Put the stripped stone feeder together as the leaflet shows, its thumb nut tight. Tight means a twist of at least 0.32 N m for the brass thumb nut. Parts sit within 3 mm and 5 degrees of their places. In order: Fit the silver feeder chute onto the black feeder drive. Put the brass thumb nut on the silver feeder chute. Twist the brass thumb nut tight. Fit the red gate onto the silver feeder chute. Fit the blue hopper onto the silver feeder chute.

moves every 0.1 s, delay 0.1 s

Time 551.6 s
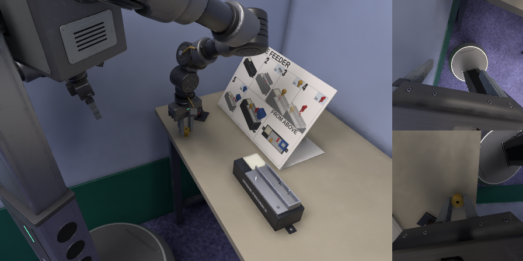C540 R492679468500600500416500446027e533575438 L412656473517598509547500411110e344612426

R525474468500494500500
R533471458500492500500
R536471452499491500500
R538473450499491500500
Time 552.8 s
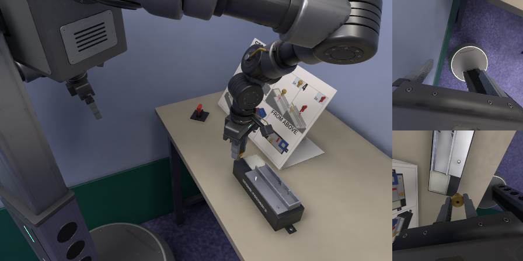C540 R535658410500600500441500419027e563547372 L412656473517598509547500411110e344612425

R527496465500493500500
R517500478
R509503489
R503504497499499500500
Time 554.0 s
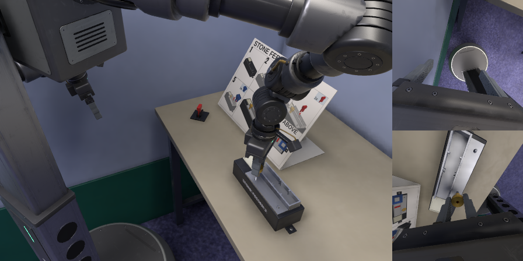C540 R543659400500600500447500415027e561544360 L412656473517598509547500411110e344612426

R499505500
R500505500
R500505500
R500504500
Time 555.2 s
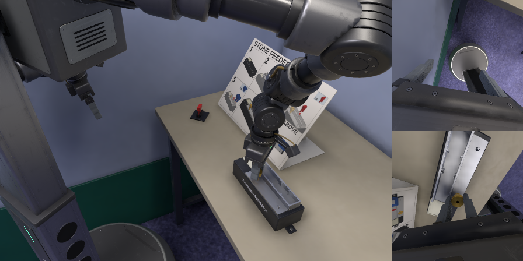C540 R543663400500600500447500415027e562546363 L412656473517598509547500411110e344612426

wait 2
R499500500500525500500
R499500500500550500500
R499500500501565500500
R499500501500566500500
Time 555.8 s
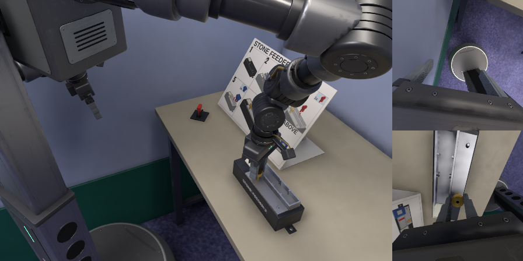C540 R543663400500600500417500444027e561547361 L412656473517598509547500411110e344612426

R500500501500566500500e499502498
R500500501500567500500
R500500501500567500500
R500500501500567499500e499503498
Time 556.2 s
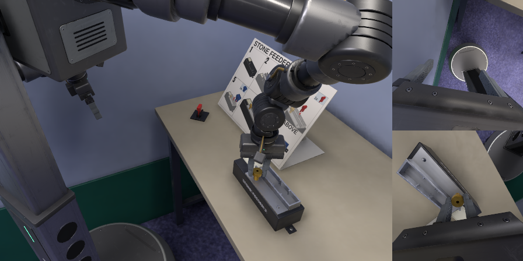C540 R543663400500600500402500518027e561548361 L412656473517598509547500412110e344612426

R500500500500566500500
R500500500500567500500
R500500500500567500500e499502499
R500500500500567500500
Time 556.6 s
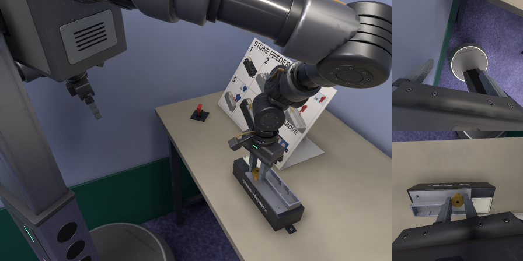C540 R543663400500600500453500588027e560549359 L412656473517598509546500411110e344612426

R500500500500567500500
R500500500500567500500
R500500500500567500500
R500500500500567500500e499501499
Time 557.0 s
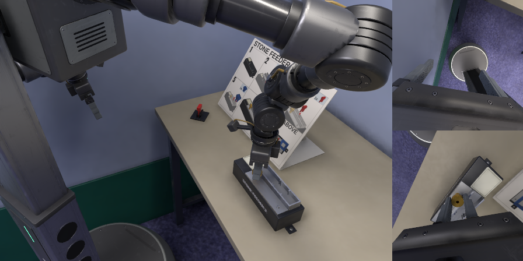C540 R543663400500600500539500592027e559550358 L412656473517598509547500412110e345612425

R500500500500566500500
R500500500500566500500
R500500500500566500500
R500500500500567501500
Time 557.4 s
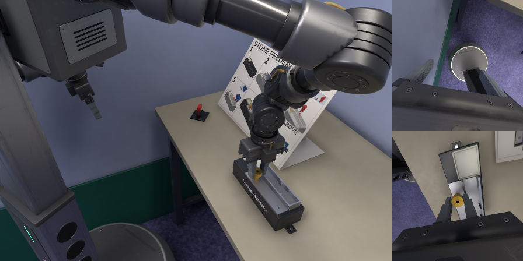C540 R543663400500600500596500527027e559551357 L412656473517598509547500412110e344612426

R500500500500566501500e499502500
R500500500500567500500
R499500500500568500500
R499500500500563500514
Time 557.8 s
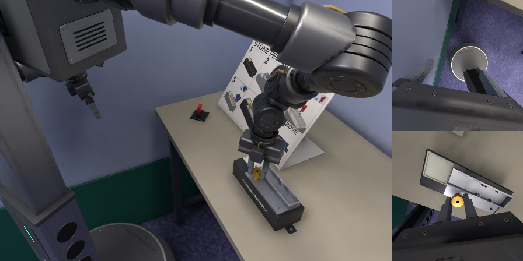C540 R543663400500600500581500442027e558552356 L412656473517598509546500411110e344612426

R499500500500541501509
R499500500500519501500
R500500500500504500500
hold
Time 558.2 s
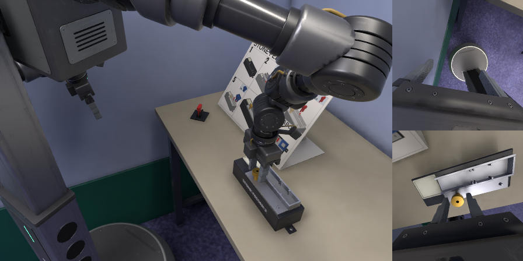C540 R543663400499600500534500406036e558552355 L412656473517598509547500411110e344612426

hold
R500500500500496500500
R500500500500476500500
R500500500500454500500e502497503
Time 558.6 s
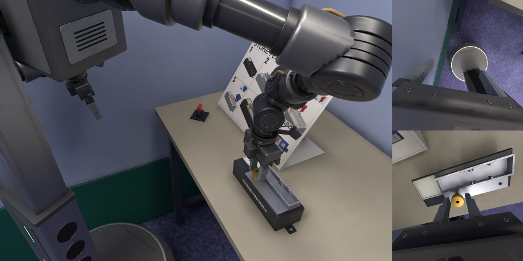C540 R543663400500600500535500406036e558553355 L412656473517598509547500411110e344612426

R500500500500440500500
R500500500500436500500
R500500500500436500500
R500500500500436500500e502497504
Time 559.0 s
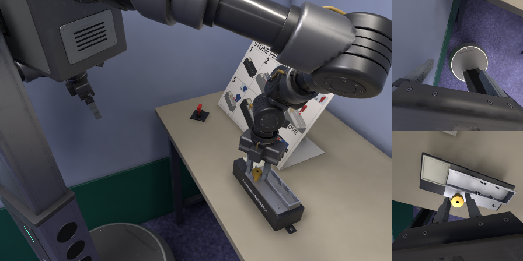C540 R543663400500600500592500461036e558552356 L412656473517598509547500411110e344612426

R500499500500437500500
R500499501500437500500
R499500500500436500500
R500500500500436500500e502497504
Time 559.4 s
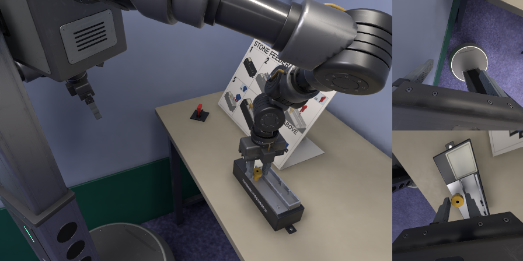C540 R543663400500600500594500534036e559551357 L412656473517598509547500411110e344612426

R500500500500437500500
R500500501500437500500
R499500500500437500500
R500500500500437500500
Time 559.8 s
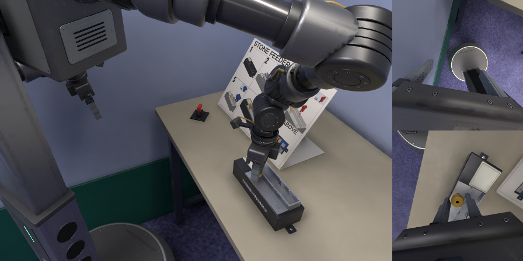C540 R543663400500600499536501593036e560550359 L412656473517598509547500411110e344612426

R500500500500437500500e502496503
R500500500500436500500
R500499500500436500500
R500500500500436500500
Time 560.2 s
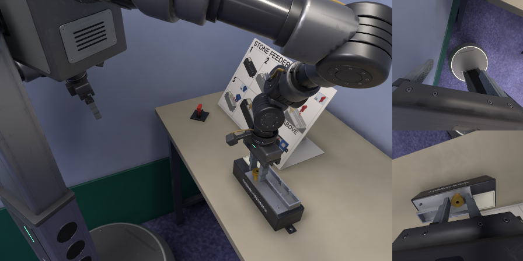C540 R543663400500600499444501583036e560549360 L412656473517598509547500412110e344612426

R500500500501436500500e502496503
R500500500501436500500
R500499500500436500500
R500499500500436500500
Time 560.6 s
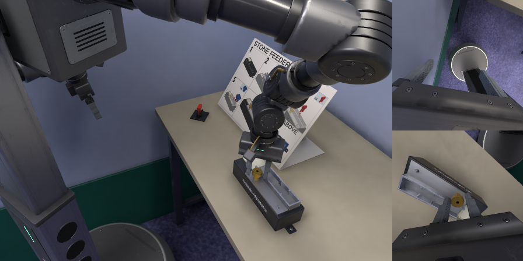C540 R543663400500600500401500512036e561548361 L412656473517598509547500411110e345612425

R499500500500437500500
R499500500500437500500e502496505
R500500500500436500500
R500500501500440500481
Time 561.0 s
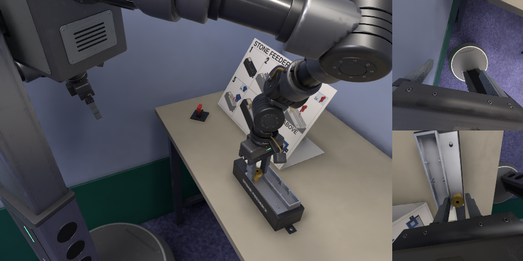C540 R543663400500600500426501433036e561547362 L412656473517598509547500411110e344612426

R500500500500460500500
hold
hold
hold
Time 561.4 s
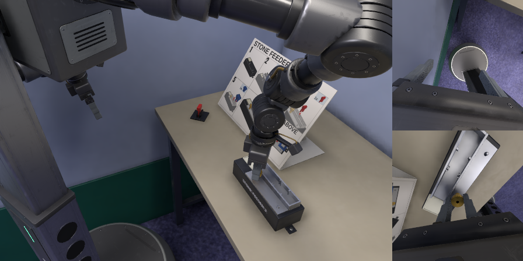C540 R543663400500600500464500407027e562546363 L412656473517598509547500411110e344612426

hold
R500500500500524500500
R500500500500548500500
R500500500500563500500
R500500500500564500500e499502499
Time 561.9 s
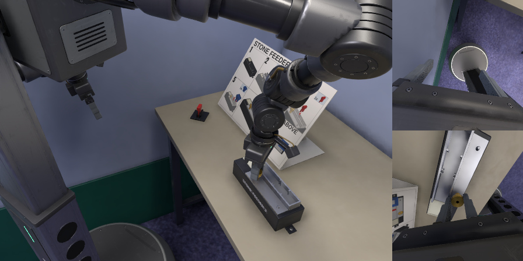C540 R543663400500600500438500421027e561547362 L412656473517598509547500411110e344612426

R500500500500565500500
R500500500500565500500
R500500500500564500500
R500500500500565500500
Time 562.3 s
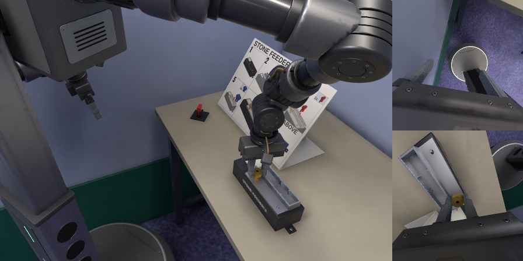C540 R543663400500600500400500507027e561548361 L412656473517598509547500411110e344612426

R500500500500565500500e499502498
R500500500500564500500
R500500500500565500500
R499500500500565500500
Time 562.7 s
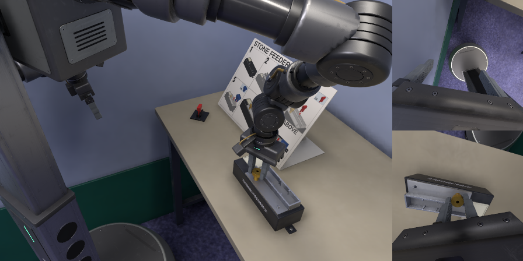C540 R543663400500600500432500573027e560549360 L412656473517598509547500412110e344612426

R499500500500564500500e500500498
R499500500500564500500
R499500500500565500500
R499500500500565500500
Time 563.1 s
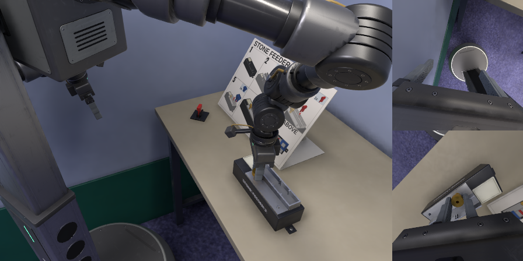C540 R543663400500600499523501597027e560550359 L412656473517598509547500411110e344612426

R499500500500565500500
R499500500500565500500e499502498
R499500500500565500500
R499500500500565500500
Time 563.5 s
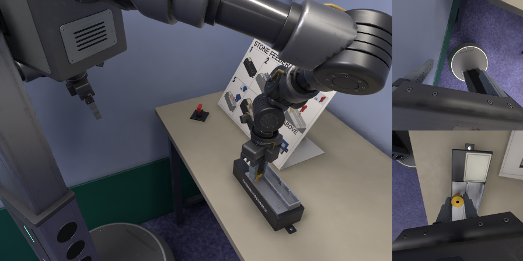C540 R543663400500600500589500545027e559551357 L412656473517598509546500411110e344612426

R500500500500564500500
R500500500500564500500e500500499
R500500500500565500500
R500500500500565500500
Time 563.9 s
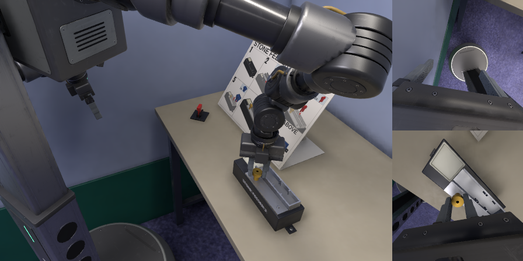C540 R543663400500600500592500461027e559552357 L412656473517598509547500411110e345612425

R500500500500564500500
R500500500500560500514
R500500500500540500509
R500500500500519500500
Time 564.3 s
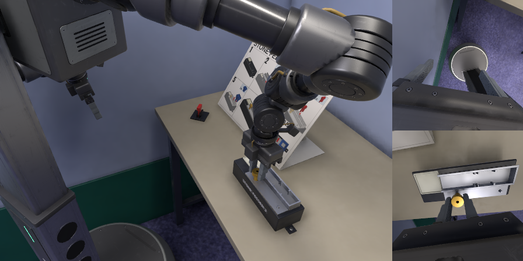C540 R543664400500600500534500406038e558553355 L412656473517598509547500412110e345612425

hold
R500500501500496500500
R500500501500475500500e502497503
R500500500500453500500
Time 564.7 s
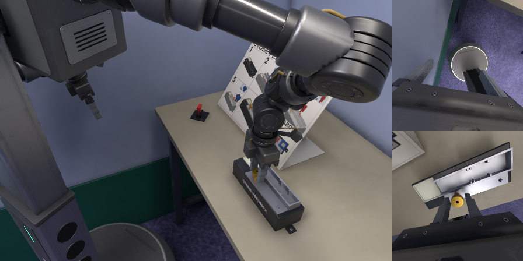C540 R543664400500600500530500405036e558553356 L412656473517598509547500411110e345612425

R500500500500439500500
R499500500500436500500
R500499500500436500500
R500499500500436500500e502497505
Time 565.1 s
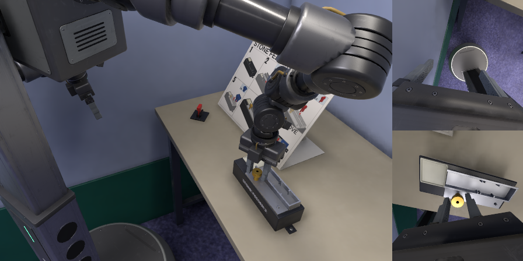C540 R543664400499600500589500455036e558552356 L412656473517598509546500411110e344612426

R500500500500436500500
R499500500500435500500
R499500500500435500500
R500500500500435500500e502497504
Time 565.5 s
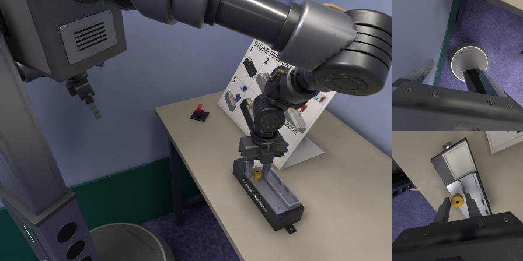C540 R543664400499600500596501528036e559551357 L412656473517598509547500411110e344612426

R500500500500435500500
R500500500500436500500
R500500500500436500500
R500500500500435500500e502497503
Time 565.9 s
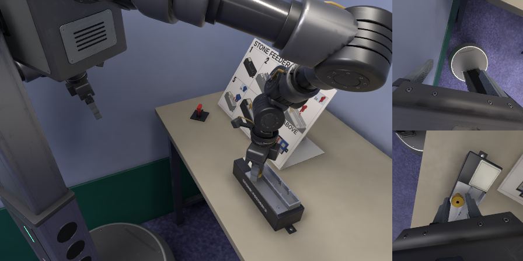C540 R543664400500600499541501591036e560550359 L412656473517598509547500411110e344612426

R500500500501435500500
R500499500501435500500
R500500500500436500500
R500500500500436500500e502497505
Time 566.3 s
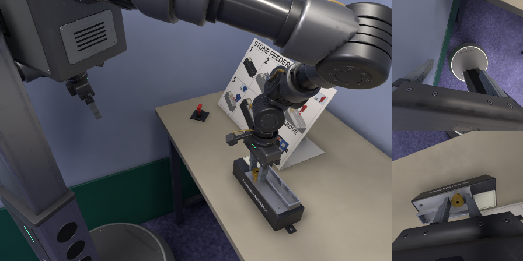C540 R543664400500600500456500590036e560549359 L412656473517598509547500411110e344612426

R500500500500436500500
R500499500500436500500
R499500500500435500500
R499500500500435500500e502496504
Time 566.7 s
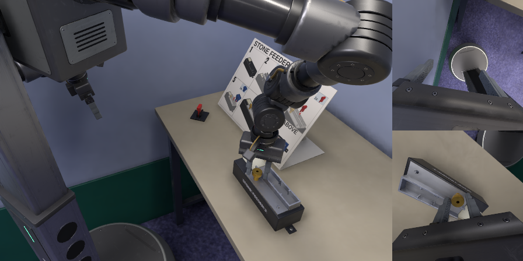C540 R543664400500600500403500525036e561548361 L412656473517598509547500411110e345612425

R500500500500436500500
R500499501500436500500
R500500500500435500500
R500500501501439500481e502495503
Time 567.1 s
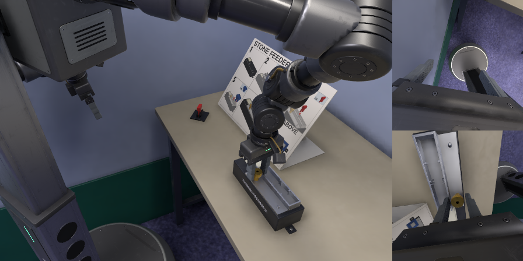C540 R543664400500600500425500434036e561547362 L412656473517598509547500411110e344612426

R500500500500459500500
hold
hold
R500500500500500500500
